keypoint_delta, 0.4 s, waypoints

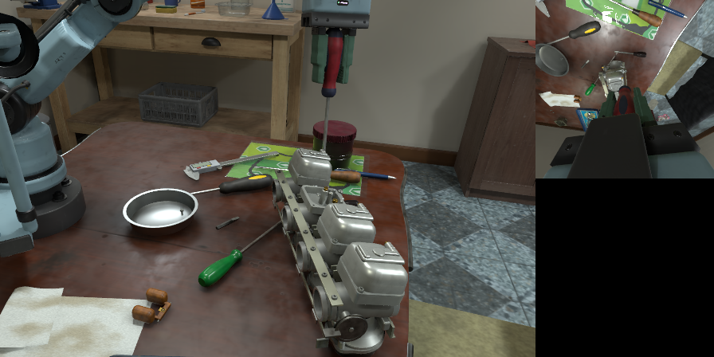R 106 166 662, -1 99 -17, 97 5 24, 31. Camera 424, 1 48 88, 100 -3 0

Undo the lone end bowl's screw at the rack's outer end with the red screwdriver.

R499500500515507538481494462
